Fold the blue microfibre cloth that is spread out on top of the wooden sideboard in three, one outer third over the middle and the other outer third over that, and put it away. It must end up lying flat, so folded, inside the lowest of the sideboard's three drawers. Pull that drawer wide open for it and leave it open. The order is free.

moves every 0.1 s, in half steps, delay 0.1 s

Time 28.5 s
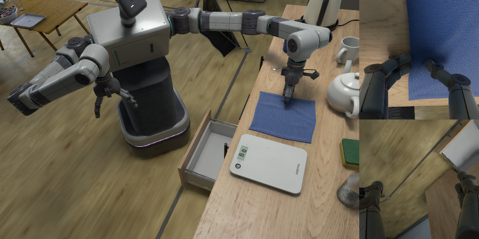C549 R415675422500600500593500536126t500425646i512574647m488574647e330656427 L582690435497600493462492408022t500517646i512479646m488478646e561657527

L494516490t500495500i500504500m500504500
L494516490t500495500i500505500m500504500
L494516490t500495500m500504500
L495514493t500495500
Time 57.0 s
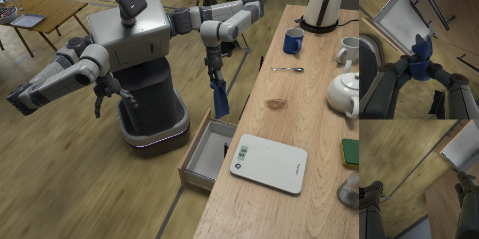C549 R415674422500600500593500536126t500425646i512574647m488574647e330655427 L516695468506599484533483407002t500516645i512496647m488497646e565653554

L495606493500530500500
L492606491500532500500
L489606487498532499500
L488604481498532499500e502518471
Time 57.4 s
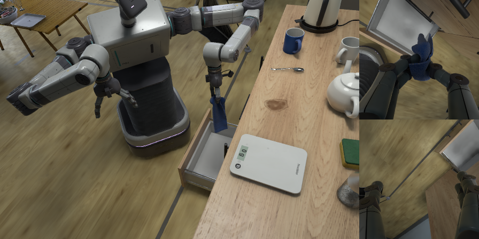C549 R415675422500600500593500536126t500425646i512574647m488574647e330656427 L515719466502599484512484402002t500515645i512496647m488497646e565659555

L487604479497534501500e498518460
L486604476499534502500
L485604478500534500500
L485600478498532499500
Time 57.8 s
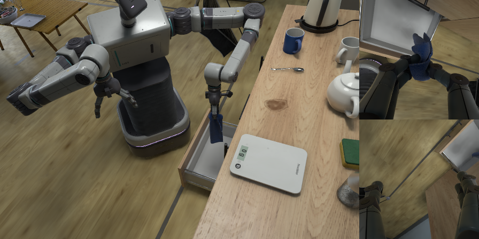C549 R415675422500600500593500536126t500425646i512574647m488574647e330656427 L512742462498599483488483402002t500515645i512496647m488497646e565663548

L485600478498528499500
L487598479498524499500e488534445
L488598481498520499500e485534445
L489598482497516501500e481540448
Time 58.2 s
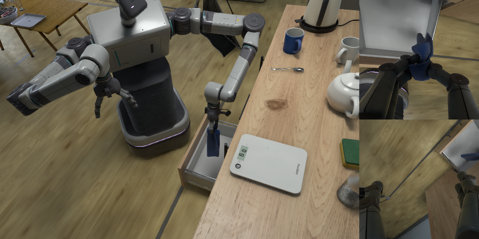C549 R415675422500600500593500536126t500425646i512574647m488574647e330656427 L509764457495599484468484407002t500515645i512496647m488498646e563671537

L491598483499512502500e479544451
L492600486500508500500
L491596488
L493594489
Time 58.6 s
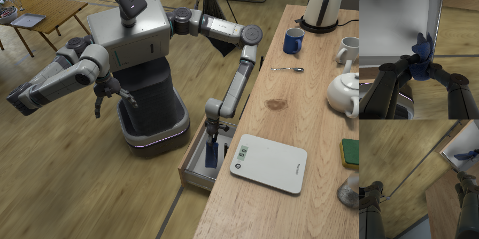C549 R415675422500600500593500536126t500425646i512574647m488574647e330656427 L507786453493599485460484410001t500515645i512496647m488498646e559679527

L494590490
L498554496
L500518500
hold
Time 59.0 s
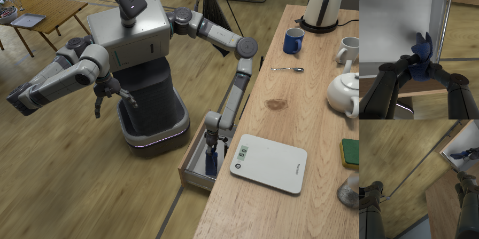C549 R415675422500600500593500536126t500425646i512574647m488574647e330656427 L506804451493599485460484410001t500515645i512496647m488498646e554689521

L499496502
hold
hold
hold
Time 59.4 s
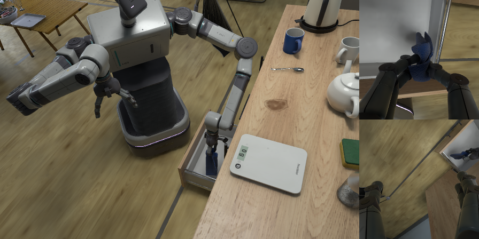C549 R415675422500600500593500536126t500425646i512574647m488574647e330656427 L506804451493599485460483410001t500515645i512496647m488498646e554689521

hold
L498538496e482522478
L498576496e468542471
L505584516e474546485
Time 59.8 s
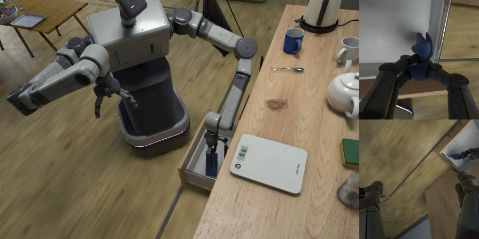C549 R415674422500600500593500536126t500425646i512574647m488574647e330656427 L506806450493599485460483410001t500515645i512496647m488498646e553690520

L517564539e490532510
L525550558e500520525
L527544561e502516529
L527542561e503516527
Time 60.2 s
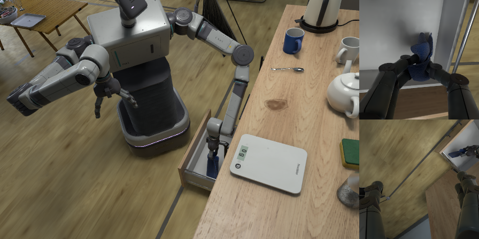C549 R415675422500600500593500536126t500425646i512574647m488574647e330656427 L509822457493599485460483410001t500515645i512496647m488498646e550696521

L524544559
L525546558
L524546555
L523546552
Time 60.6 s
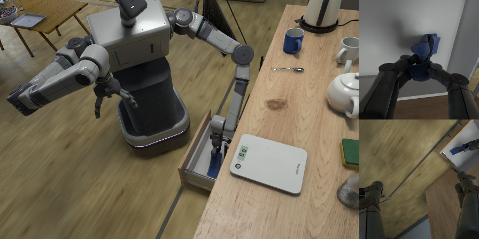C549 R415675422500600500593500536126t500425646i512574647m488574647e330656427 L514832470493599485460483410001t500515645i512496647m488498646e551699527

L521546549
L518548545
L517548544
L517546539
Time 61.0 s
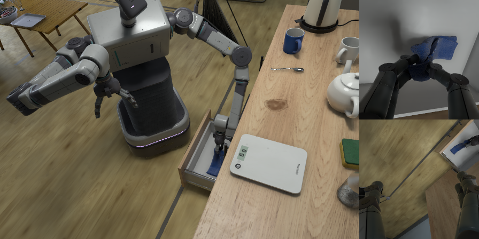C549 R415675422500600500593500536126t500425646i512574647m488574647e330656427 L519843480493599485460483410001t500515645i512496647m488498646e549704531

L515546538
L512544532
L511542529
L507536520
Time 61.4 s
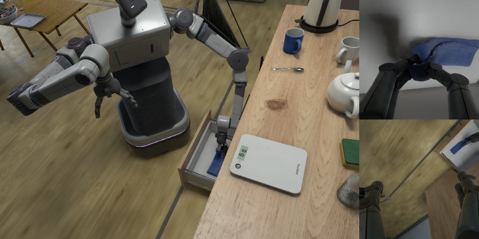C549 R415675422500600500593500536126t500425646i512574647m488574647e330656427 L522853488493599485460483410001t500515645i512496647m488497646e546710533

L505528512
L501520507
L500512504
hold
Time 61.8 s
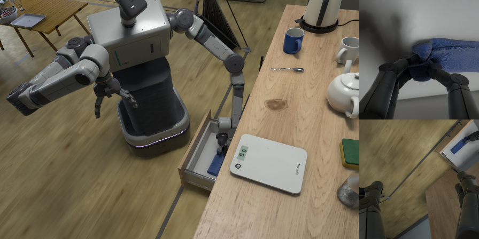C549 R415675422500600500593500536126t500425646i512574647m488574647e330656427 L524860491493599485460483410001t500515645i512496647m488497646e542716535

hold
hold
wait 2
L497494501
hold
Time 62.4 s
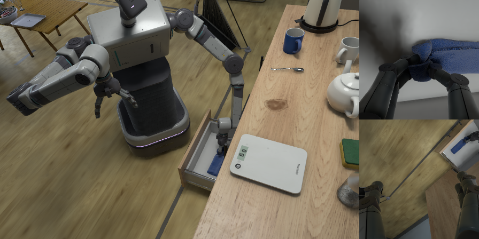C549 R415675422500600500593500536126t500425646i512574647m488574647e330656427 L524861491493599485460483410001t500515645i512496647m488497646e541717535

hold
hold
L501494503t500478489i500517491m500515491
L502494505t500496497i500497498m500495498
L501494507t500517500i500480500m500476500
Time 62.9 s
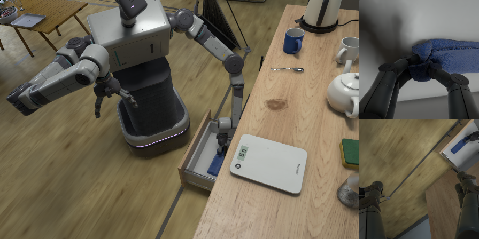C549 R415675422500600500593500536126t500425646i512574647m488574647e330656427 L524861491493599485460483410002t500515645i512495647m488497647e541717535

L500496509t500525500i500473500m500471500
L502494508t500528501i500472500m500471500
L502494508t500516501i500477500m500479500
L502494508t500505500i500488499m500489499
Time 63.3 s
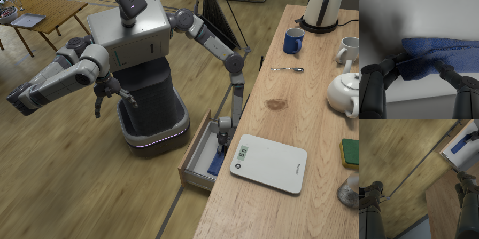C549 R415675422500600500593500536126t500425646i512574647m488574647e330656427 L525861492493599485460483410054t500539645i512469647m488468647e542716536

L501496507t500499500i500495500m500496500
L501494507
L501494507
L502494508
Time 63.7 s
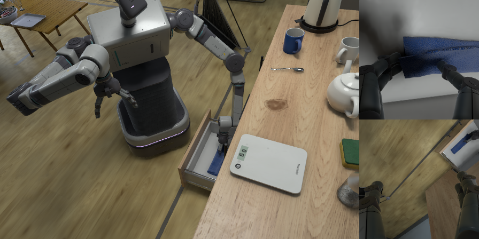C549 R415675422500600500593500536126t500425646i512574647m488574647e330656427 L525861494493599485460483410063t500541645i512461647m488461646e542716537

L502494508
L504484514e509490500
L505472516e520476497
L501448510e533456494
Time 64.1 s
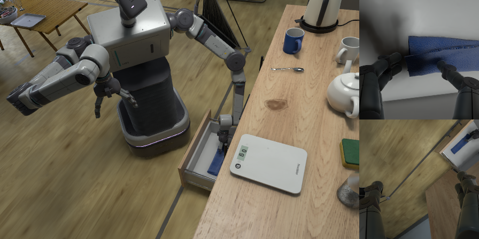C549 R415675422500600500593500536126t500425646i512574647m488574647e330656427 L526859496493599485460483410063t500541645i512461647m488461647e544715538

L492426502e539442499
L487404490e544434511
L480392486e542434524
L476392482e536440525
